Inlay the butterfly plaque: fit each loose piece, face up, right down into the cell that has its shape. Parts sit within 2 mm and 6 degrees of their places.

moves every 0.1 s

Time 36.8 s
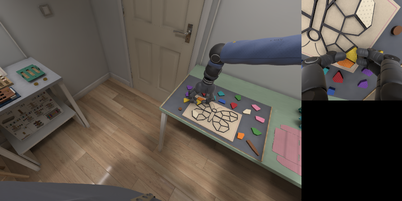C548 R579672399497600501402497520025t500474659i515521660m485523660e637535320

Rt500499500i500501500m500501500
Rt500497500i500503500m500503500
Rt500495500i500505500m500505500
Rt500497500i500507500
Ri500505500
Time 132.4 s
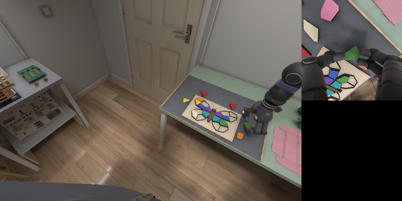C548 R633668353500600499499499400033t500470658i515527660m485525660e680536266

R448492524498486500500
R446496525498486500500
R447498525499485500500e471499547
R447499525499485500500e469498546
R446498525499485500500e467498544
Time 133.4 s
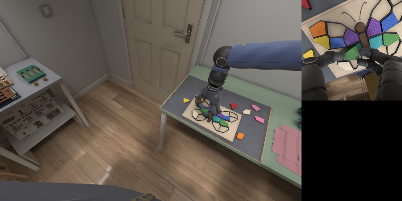C548 R580668379503600495549494413033t500470658i515527660m485525660e646534312

R477503509500494500500
R486501505500497500500
R492500502500498500500
R497499501
R499499500501500500500
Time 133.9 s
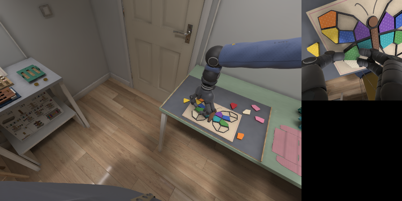C548 R575669381504600495554494416033t500470658i515527660m485525660e641535317

R499499500
hold
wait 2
R499500499501501499500
R499502499503501498500e496500503
R498504500
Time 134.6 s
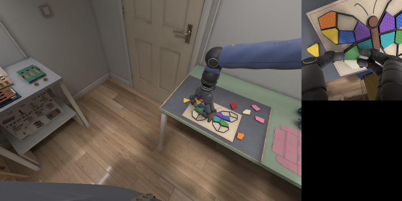C548 R575670381505600497553495415033t500470658i515527660m485525660e640535317

R498503500501500499500
R499503499
R499501499
R499501499
R499501500
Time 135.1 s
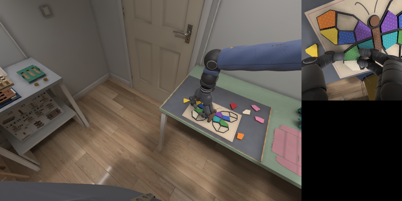C548 R575672381506600498553496415033t500470658i515527660m485525660e640536318

hold
R498500500
Ri500496498m500498500
hold
hold
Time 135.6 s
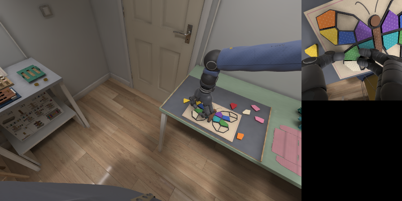C548 R575672381506600498553496415033t500470658i515527660m485525660e640536318

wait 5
Rt500502500i500497499m500499500
Rt500501500i500499500
Rt500499500i500501500m500501500
Rt500497500i500503500m500503500
Rt500496500i500503500
Rt500498500
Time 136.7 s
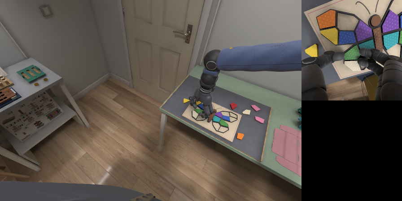C548 R575673381506600498553496415038t500468659i515529660m485528660e640536318

Ri500502500
Ri500502500m500501500
hold
hold
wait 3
R500499499i500501501
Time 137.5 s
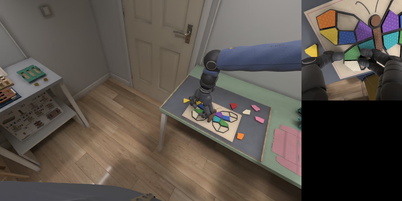C548 R575673381506600498553496415040t500467659i515531660m485529661e640536318

hold
hold
hold
R498497500
R500493500
R506489499500499500500i500499500m500502500
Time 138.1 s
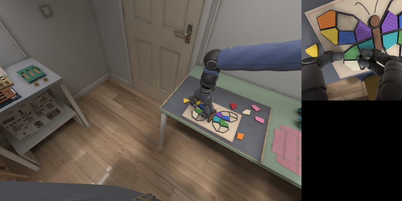C548 R575671381506600498553495415040t500467659i515532661m485529661e640535318

R514488499500498500500
R526492499500496500500
R537496500500494501500
R547498500500493501500t500501500
R553498500501492501500m500500499e525496475
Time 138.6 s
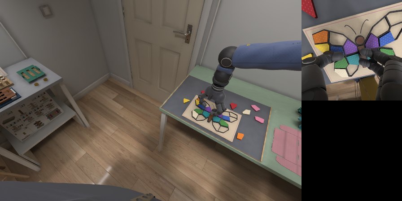C548 R592668381505600499560496420041t500468659i515531660m485531661e650532309

R555499500501492501500e524497475
R555498500500492501500e522498476
R555499499500491501500e520499477
R555498500501491501500e518499478
R555499500501492500500
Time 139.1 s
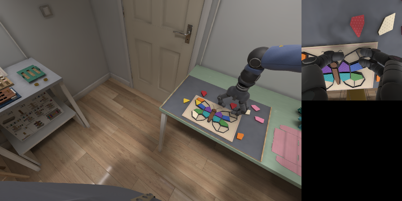C548 R622668381502600500573499431040t500468659i515531660m485531660e661530295

R555499500500492500500
R550501500500493501500
R541503500501494500500e511511488
R531505499500495500500e510517490
R522504499500496500500e506516495
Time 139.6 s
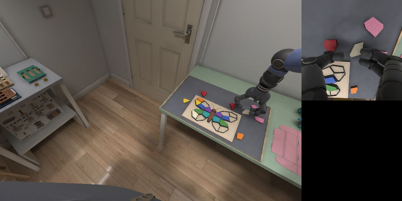C548 R647671381500600500581500441040t500468659i515531660m485531660e668533287

R513503500
R505501500
R500499499
R499498499
hold
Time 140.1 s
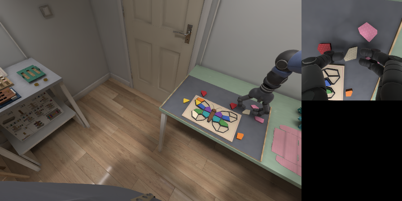C548 R651672381500600500582500443040t500468659i515531660m485531660e669535286

hold
hold
R499500500t500501500i500499499
R499502500t500503499i500497499m500498500
R499503499t500501500i500499500m500499500
R499504499t500502500i500498500m500498500
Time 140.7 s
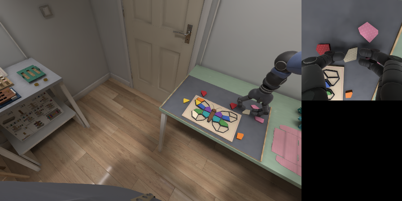C548 R651673381500600500582500443037t500470658i515529660m485530660e669535286

R499504499t500500501
R499503500t500501500
R499502500t500499500i500500501m500500501
R499502500t500500499m500499500
Rt500500501m500499500
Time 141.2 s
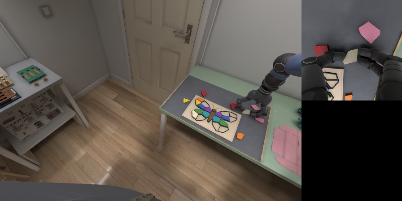C548 R652676381500600500582500443036t500470658i515528661m485529660e668537287

R499499499t500500501i500500499
Ri500500499
hold
Rt500500499
Rt500505499i500495500m500495500
hold
Rm500495500
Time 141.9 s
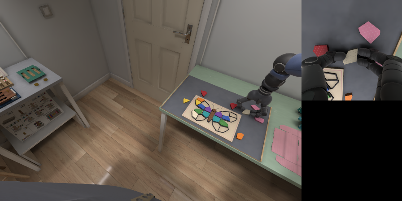C548 R652676381500600500582500443029t500474658i515525660m485525660e668537287

Rt500503500i500495500m500495500
Rt500498500i500495500m500501500
Rt500499500i500500499m500499500
Rt500501499i500501500m500498499
Rt500504498i500498499m500495498
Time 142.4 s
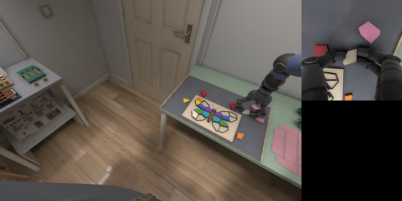C548 R652676381500600500582500443027t500473659i515522659m485523660e668537287

Ri500498500m500496499
Rt500503499
Rt500504499
Ri500498500
Rm500496499
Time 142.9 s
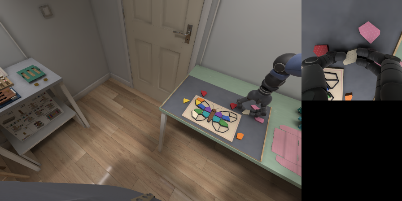C548 R652676381500600500582500443025t500474659i515521660m485522660e668537287

Ri500498499
Rt500504498
R499497500
R499495500
R497491498500502500500
R494487496500507500500
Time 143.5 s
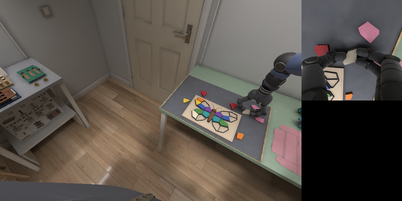C548 R651674381500600500581500442024t500474659i515520659m485522660e669536286

R490485494500515500500
R486485491500524500500
R482487489500532500500
R478490486500538500500e505506493
R476494486500541500500
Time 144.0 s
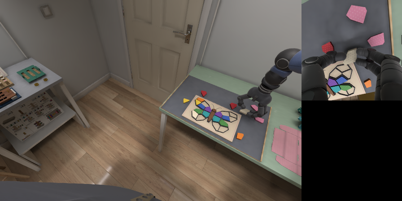C548 R643667376500600501544501410024t500474659i515520659m485522660e672536281

R476497485499542500500
R476499485499542501500
R476499485500542501500e504511495
R476499484500542500500
R476498485500542500500
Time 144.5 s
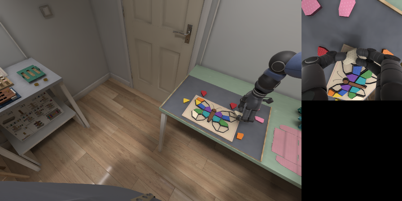C548 R631667368501600501465501406024t500474659i515520659m485522660e674542278

R476499485500542501500
R477499485499541501500
R476499485499541501500e501510500
R476499486499542500500e499509502
R476499485499542500500e500510501
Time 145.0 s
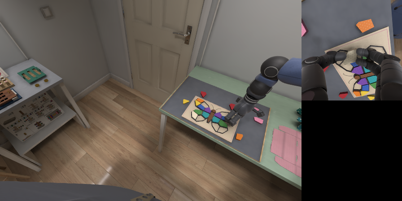C548 R619668361501600500409501459024t500474659i515520659m485522660e675549277

R475500484499542501500e501513499
R477497486500542501500e501508499
R477500485500541500500
R477501486499539501500
R479503487499535501500
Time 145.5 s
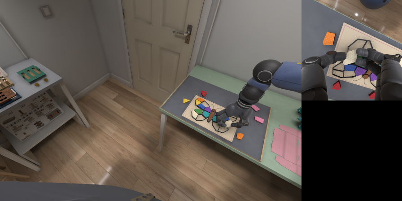C548 R606668352500600499406500535024t500474659i515520659m485522660e675553277

R483503490500529500500
R487504492500521500500
R492503495499513501500
R495502497499507501500
R497500498500504500500
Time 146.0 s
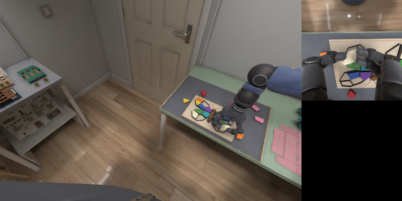C548 R601670349499600499425500566024t500475659i515520659m485522660e675558278

R498499499
Re496458508
hold
R500497500
hold
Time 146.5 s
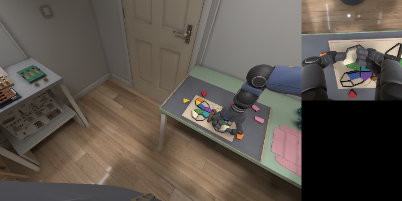C548 R601670349500600499426500567024t500475659i515520659m485522660e673547281

hold
hold
R498499500501500500500
R498501499503500500500
R499502498505501500500
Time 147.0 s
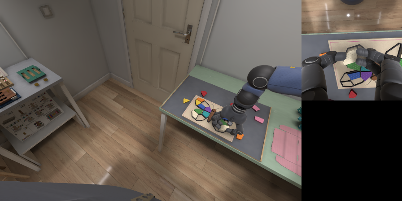C548 R600671349499600501426499567024t500475659i515520659m485522660e674547279

R500503498
R500502499
R499501500
R498501500
hold
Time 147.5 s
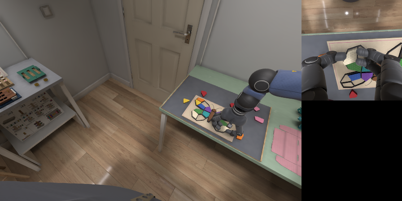C548 R601673349499600504426497568024t500475658i515520659m485522660e675549278

R499501499
hold
R499501500
R499501500
R499498499
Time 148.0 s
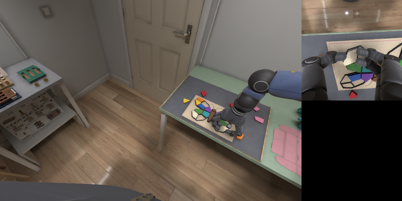C548 R601673349499600504426497568024t500475658i515521660m485522660e675549278

hold
hold
hold
R499499500
hold
R499499500501500501500
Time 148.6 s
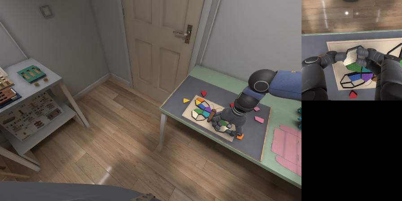C548 R601673349499600504426497568024t500475658i515521660m485522660e675549278

R499499499501500505500
R500500499502500507500
hold
R499501499
R498499500
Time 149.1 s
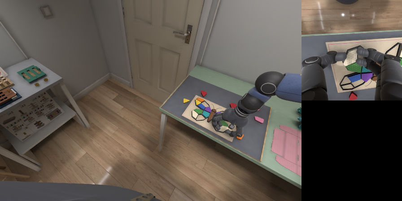C548 R600673349492600506427490567024t500475658i515521660m485523661e678551272

hold
Ri500497499m500494497
hold
hold
hold
Rt500502500i500499500m500497499
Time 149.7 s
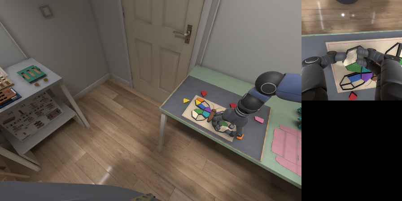C548 R600673349492600506427490567024t500475658i515521660m485522660e678551272

Rt500501500i500501500m500500501
Rt500498500i500502500m500502500
Rt500497500i500503500m500503500
Rt500495500i500505500m500505500
R499498500t500495500i500507500m500506500
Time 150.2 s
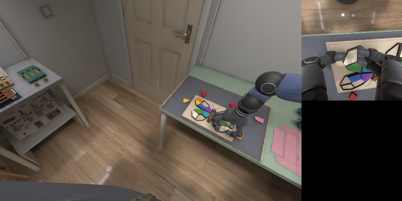C548 R600673349492600506427490567030t500472658i515524660m485525661e678551272

Rt500497500i500505500m500504499
hold
hold
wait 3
R499496499
R499492500
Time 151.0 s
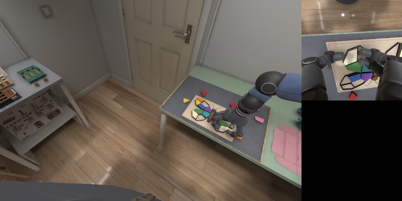C548 R600673348492600506427490567037t500469658i515529660m485529660e678551272

R503489506499499500500
R509488513499498500500
R517491524499497499500
R525495534499497498500e493495513
R531498543499496498500e489495519
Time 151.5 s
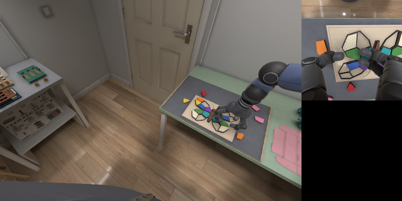C548 R608668359493600504424492565037t500469658i515529660m485529660e676548276

R535498548499495497500e487494523
R536499550499494497500e485496526
R536500549500494497500e482497528
R533502543500495497500
R528502538500496497500
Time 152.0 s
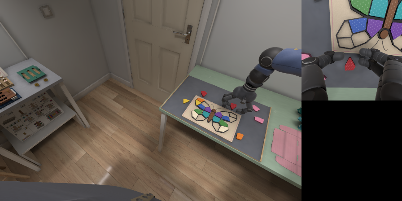C548 R628670384496600501418496557037t500469658i515529660m485529660e668546289

R521504529500497497500
R514505520501498498500
R508504511501499498500
R503501505
R500499502
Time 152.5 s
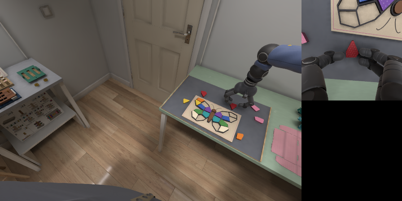C548 R636672395498600500416498554037t500469658i515529660m485529660e662547296

hold
hold
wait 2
R499500499
R499502499
R499503499
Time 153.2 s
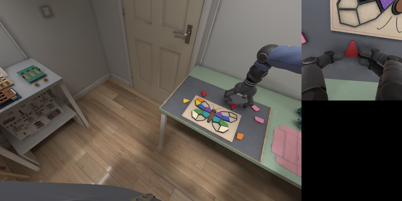C548 R636673395499600501416499554037t500469658i515529660m485529660e662548296

R498504500
R498504500
R499503499
R499502499
R499501499
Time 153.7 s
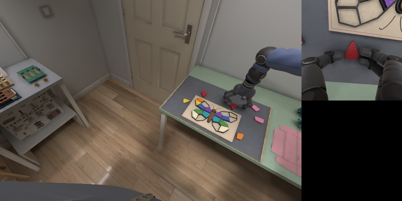C548 R636676395499600501416499554037t500469658i515529660m485529660e662550296

R499500500
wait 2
R499499499
hold
Rt500508500i500495500m500495500
hold
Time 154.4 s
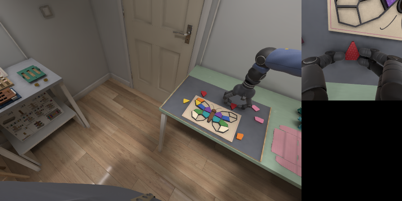C548 R636676395499600501416499554031t500473658i515527660m485527660e662550297

Rt500506500i500495500m500495500
Rt500498500i500499500m500495500
Rm500500499
Rt500500499i500498499m500499499
Ri500498499m500499499
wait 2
R499495500i500498499
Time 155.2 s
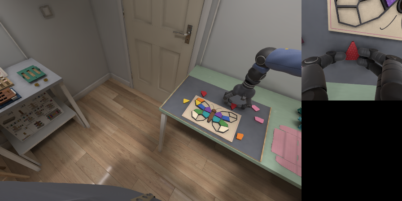C548 R636676395499600501416499554028t500474658i515525660m485524659e662550297

R498492499t500502499i500497499m500498500
R493489497500501500500
R486487494500503500500
R474485489500506501500t500503499
R464484485501508502500m500498499
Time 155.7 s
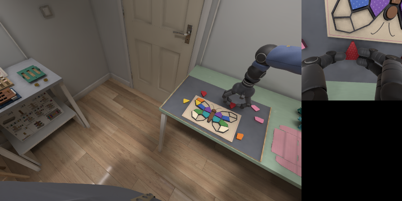C548 R630671392498600501419498558028t500474658i515525660m485523660e663548295

R455488481501510502500i500497499
R450492479501512502500m500497499
R448496477501512502500t500504499
R448498477501512503500i500496499e501508499
R447500478501512503500
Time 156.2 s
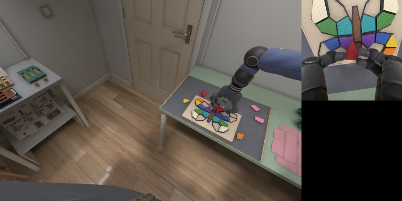C548 R604667381496600505433493574028t500474659i515525660m485523660e666550292

R448499478501512503500
R453500480501511502500
R460503482501510502500
R468503487501507502500e496508505
R477504490501505501500e496505505
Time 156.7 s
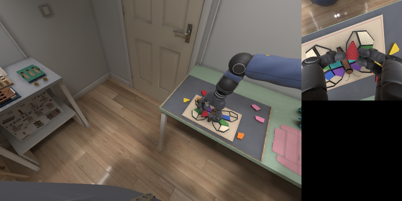C548 R581667372494599509449489585028t500474659i515524660m485523660e663554296

R487502494
R493501497500501501500
hold
hold
hold
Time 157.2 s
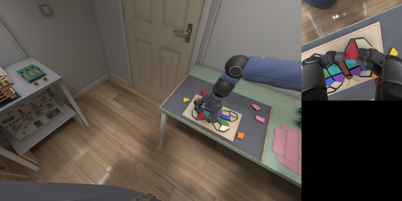C548 R577668370493599510451488587028t500474659i515524660m485523660e662554297

hold
hold
R498500500498500499500
R497502500496500497500e488492515
R497503501496500496500e486487517
R498503501
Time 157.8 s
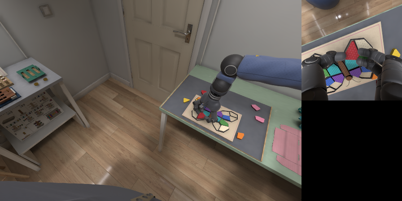C548 R577670371497600505451494587028t500474659i515524660m485523660e658551301

R499502499
R500501499e499494501
R499501499
hold
R499500500
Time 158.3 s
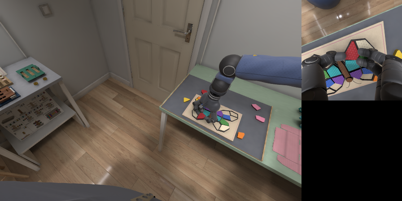C548 R577670370497600505451494587028t500474659i515524660m485523660e658548302

R499501500
R499501499
hold
hold
hold
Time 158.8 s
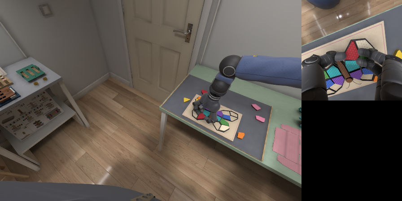C548 R577670370497600505451494587028t500474659i515524660m485523660e658549302

hold
hold
hold
Rt500502499i500499500m500499499
Rt500499500i500499500m500499500
Rt500498500i500502500m500502500
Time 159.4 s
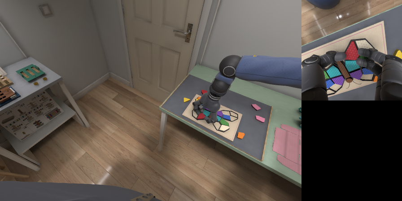C548 R577670370497600505451494587028t500473659i515524660m485523660e658549302

Rt500497500i500503500m500503500
hold
hold
R499499500i500503501m500502500
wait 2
Ri500502501
Ri500502501
hold
Ri500502501
R499498499
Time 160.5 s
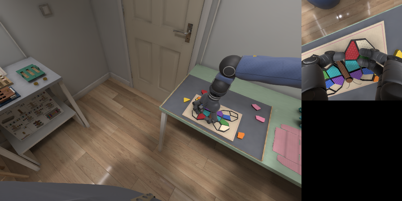C548 R577670370497600505451494587035t500470659i515528660m485527660e658549302

R499495499
R497491503500503500500
R494488509499507500500i500499500
R489489518499514499500
R483492528499523499500e474491526
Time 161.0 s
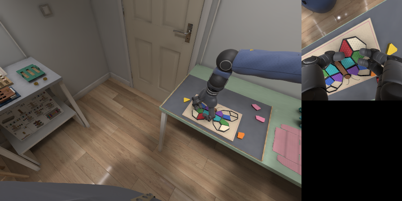C548 R574666376498600504466495594035t500470659i515528661m485527660e655548306

R478497536498530500500t500501500e465487533
R475499544498536500500e461495535
R475502543498537500500e458497534
R478502539499533500500e461500529
R482502532499527500500e471509521
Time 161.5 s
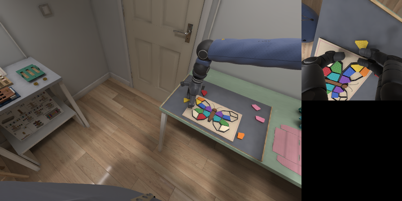C548 R563668398500600500529500596034t500471659i515528661m485527660e634544323

R487503523500520500500e481512514
R491504514501512500500
R495503508501506500500
R497501503500503500500
R498499501
